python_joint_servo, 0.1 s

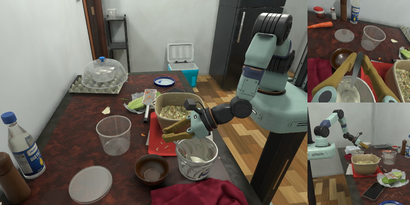R joints -41 48 115 -115 50 -18, 450 134 891, 83 -19 -52, -23 -97 -1, 13. Torso joints 708. Camera 534 583 1281, -8 -85 -51, -100 10 -1
arm.servo_j([-0.717, 0.840, 2.005, -2.011, 0.871, -0.307])
arm.gripper.move(0.013)
torso.move(0.708)

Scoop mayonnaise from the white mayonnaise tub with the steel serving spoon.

arm.servo_j([-0.642, 0.815, 1.928, -1.929, 0.689, -0.472])
arm.gripper.move(0.000)
